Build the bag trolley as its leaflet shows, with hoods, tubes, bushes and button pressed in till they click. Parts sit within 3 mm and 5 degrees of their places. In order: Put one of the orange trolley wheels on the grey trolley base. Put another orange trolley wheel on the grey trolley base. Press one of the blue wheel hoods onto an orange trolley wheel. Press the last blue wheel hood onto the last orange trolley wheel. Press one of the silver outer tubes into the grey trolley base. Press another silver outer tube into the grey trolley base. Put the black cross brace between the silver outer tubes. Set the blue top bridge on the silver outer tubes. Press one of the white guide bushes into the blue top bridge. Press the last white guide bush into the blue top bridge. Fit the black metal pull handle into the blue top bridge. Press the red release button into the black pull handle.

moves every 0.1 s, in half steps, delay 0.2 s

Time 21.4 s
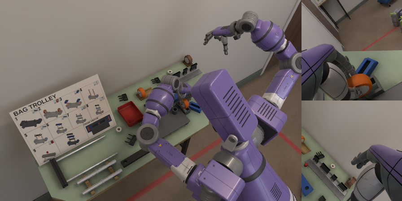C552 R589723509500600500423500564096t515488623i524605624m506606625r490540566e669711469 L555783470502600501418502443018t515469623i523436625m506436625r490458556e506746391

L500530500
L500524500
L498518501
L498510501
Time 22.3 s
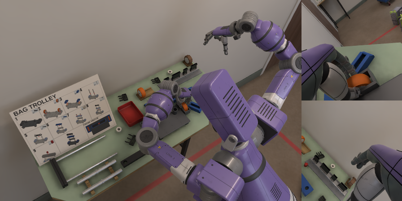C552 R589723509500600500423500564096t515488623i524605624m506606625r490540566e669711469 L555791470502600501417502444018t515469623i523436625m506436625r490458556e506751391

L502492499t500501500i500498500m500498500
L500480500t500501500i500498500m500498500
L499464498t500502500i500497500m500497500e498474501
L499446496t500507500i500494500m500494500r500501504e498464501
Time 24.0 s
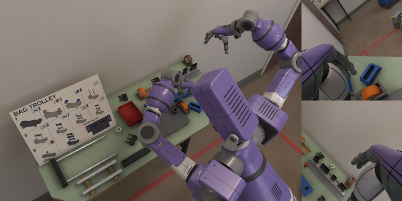C552 R590722509500600500423500564096t515488623i524605624m506606625r490540566e669708469 L554772470502600501417502444037t515479624i524427625m506427625r490460566e507743392

R500454500e500454494 L500456500e517482507
R500462500e503458495 L500462500e514480504
R501462502e501458497 L500460500e514478504
R500460500e501458497 L500460500e516476503
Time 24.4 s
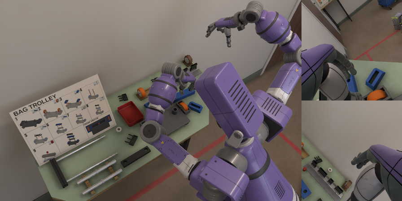C552 R590711509499600500423499564096t515488623i524605624m506606625r490540566e669697467 L554762470501600501417501444037t515479624i524427625m506427625r490460566e511741394

R500460500e501456497 L500460500e516474503
R500462500e501454496 L500460500e518476504
R498470501e501460497 L500472500e520482502
R497486503499500498500e503472501 L500488500e517494501
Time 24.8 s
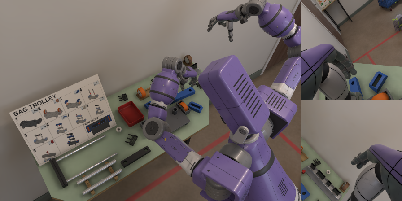C552 R590701509499600500423499564096t515488623i524605624m506606625r490540566e669688467 L554752470501600501417501444037t515479624i524427625m506427625r490460566e515736395

R499498503 L501498502499500498500e513504502
hold
R500500500
hold
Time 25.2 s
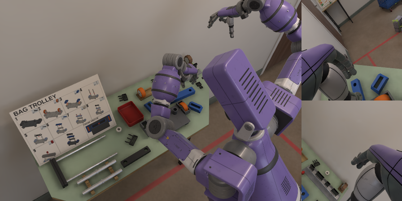C552 R589697509500600500423500564096t515488623i524605624m506606625r490540566e669682467 L554748470502600501417502444037t515479624i524427625m506427625r490460566e518734395

hold
R500532500504492501500t500505501i500491501m500494500 L489484480501498502500t500506500i500494500m500494500e475486483
R501568497508484499500t500511501i500486501m500489500 L478472459501494504500t500510500i500490500m500490500e457482466
R501594497510478499500t500511501i500486500m500488500 L468482435501492502500e446502444
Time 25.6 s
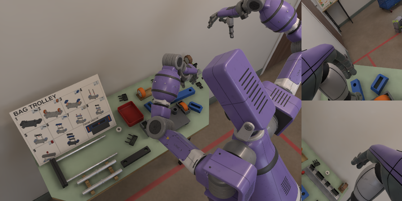C552 R589697509500600500423500564096t515488623i524605624m506606625r490540566e669682467 L554748470502600501418502443037t515479624i524427625m506427625r490460566e518734395

R501604497510474499500t500512500i500489500m500488500 L462500418501494502500e446526432
R501614497510472499500t500512500i500488500m500488500 L457514409501492502500
R499612496513472500500t500513500i500487500m500488500 L455518409501492502500
R489610493513472500500t500513500i500489500m500488500e469670514 L459520413501494502500
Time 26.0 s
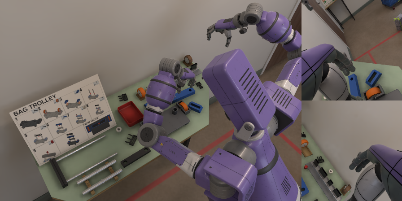C552 R590716509500600507414496551076t515500624i524589625m506593625r490540566e674701472 L548745458499600502420501440055t515488624i524418625m506418625r490460566e508735385

R477610489512472498500t500511500i500495500m500490500e477624495 L458522411501494502500
R458594480511472496500t500503500i500497500m501495500e487566492 L458524411501492502500
R435572475512472498500t500502500i500499500m501497500 L459524413501492502500
R415554473513472500500t500501500i500498500e476492516 L456524411501492504500
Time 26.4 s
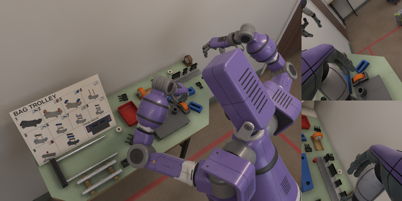C552 R588737509497599515406492534049t515514624i524576625m506580625r490540566e669736475 L540749441498600504423501436056t515489624i524418625m506417625r490460566e499742366

R406542472513474500500t501511498i500494499m500494498r500500498e447510526 L456524411501492502500
R400532470513474500500t500501500i500499500m500499500r500500499 L455522409501492502500
R396528467511472501500t500499500i500502500 L455520409501494502500
R398528464511472501500t499496501r500500501 L457520415501494502500
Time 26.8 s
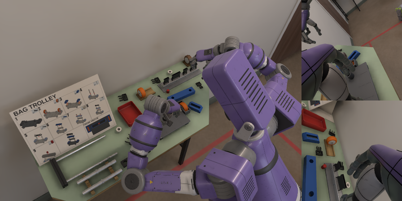C552 R570753503494597524401492510039t515519624i524573625m507574625r490540566e663739478 L529754419495600506428500430056t515489624i524418625m506417625r490460566e495747344

R395528463513472500500 L460520418501494502500
R398528464513474500500 L470516434499494503500
R399530462513474502500 L475514451499496503500
R400532464513472502500 L486508475
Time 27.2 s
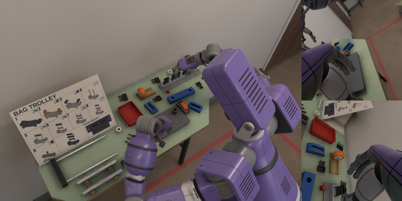C552 R547759496489595531401492488040t515519624i524575625m507574625r490540566e641750481 L520759401493600507432500427056t515489624i524418625m506417625r490460566e496748319

R399534468513472500500
R400538472513474500500 L500500500
R405542474511474503500
R415552486511472503500
